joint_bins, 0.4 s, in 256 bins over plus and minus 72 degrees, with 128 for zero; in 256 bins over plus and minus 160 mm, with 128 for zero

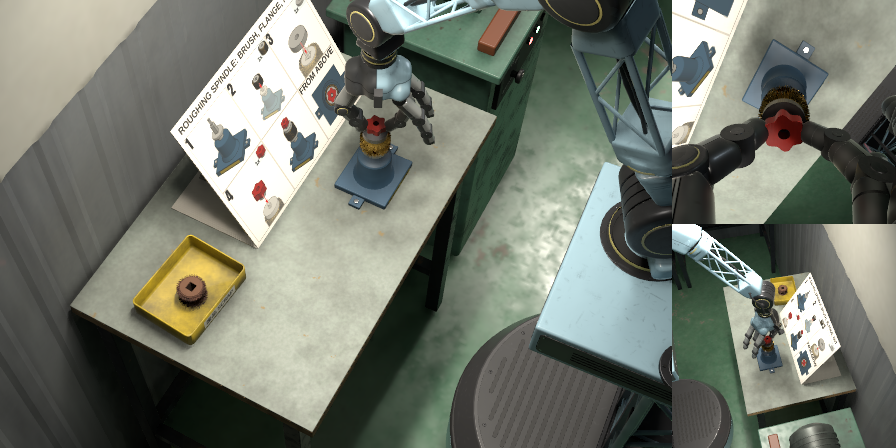R joints -23 20 -33 123 16 41 135, 572 -51 173, 0 0 -100, -91 -41 0, 26, tips 0 -26 175, 30 95 176, 0 24 178, -30 95 176. Torso joints 471. Camera 135 1018 1656, 23 -48 -85, -90 -43 0

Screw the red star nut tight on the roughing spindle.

128 128 128 128 128 128 128 48 128 108 136 128 128 128 128 159 143 128 128 128 128
